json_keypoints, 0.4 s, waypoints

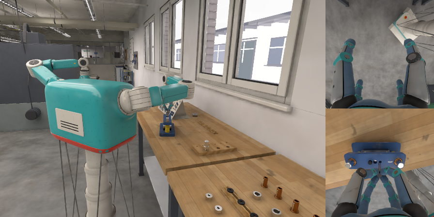R 536 -147 177, -1 1 -100, -96 27 1, 8, tips 0 -11 123, 11 0 122, 0 10 123, -11 0 122. L 291 402 278, 0 0 -100, 0 -100 0, 126, tips 0 73 123, 73 0 123, 0 -73 123, -73 0 123. Base. Camera -612 -766 529, 84 48 -26, 50 -87 1
{"right": {"points": [536.4, -149.0, 296.5, 549.0, -151.2, 176.4, 522.2, -143.7, 176.7], "thumb": [0.0, -11.1, 122.6], "index": [10.7, 0.0, 122.2], "middle": [0.0, 10.1, 123.1], "ring": [-10.7, 0.0, 122.0]}, "left": {"points": [290.8, 401.8, 397.7, 290.9, 329.0, 277.6, 290.8, 475.1, 277.9], "thumb": [0.0, 72.7, 123.1], "index": [72.8, 0.0, 123.1], "middle": [0.0, -72.8, 123.1], "ring": [-72.8, 0.0, 123.1]}, "base": [0.0, 0.0, 0.000]}

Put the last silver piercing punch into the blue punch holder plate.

{"right": {"points": [535.7, -148.0, 292.2, 544.5, -149.9, 172.2, 525.3, -144.6, 172.3], "thumb": [0.0, 5.9, 111.6], "index": [-10.3, -1.0, 108.2], "middle": [0.0, -13.8, 106.4], "ring": [10.3, -1.0, 108.0]}, "base": [0.1, 0.0, 0.000]}
